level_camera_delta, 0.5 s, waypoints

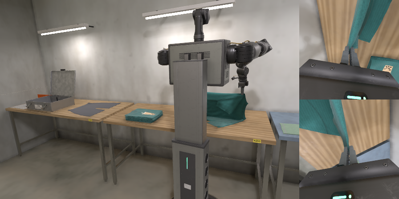R 814 379 1682, 12 98 17, 58 -21 79, 4. L 320 379 2046, 12 98 17, -58 20 -79, 5. Base. Camera 646, -1 23 97, 100 6 0

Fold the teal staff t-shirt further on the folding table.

R489518495501501499502 L498518507505503496495 B500500500
